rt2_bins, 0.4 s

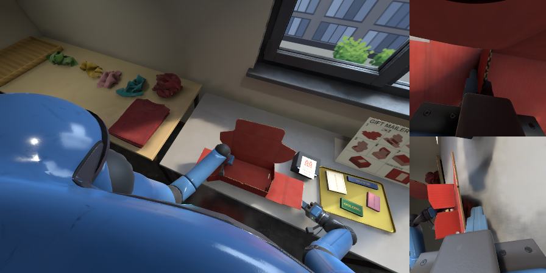R 441 -329 791, 44 79 -42, 0 -47 -88, 0. L 483 67 779, 23 -13 -96, 1 -99 14, 7. Base. Camera 92 29 1661, 48 23 -85, 43 -90 0

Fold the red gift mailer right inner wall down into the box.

0 131 136 136 127 130 133 255 128 127 128 142 127 128 254 128 128 128
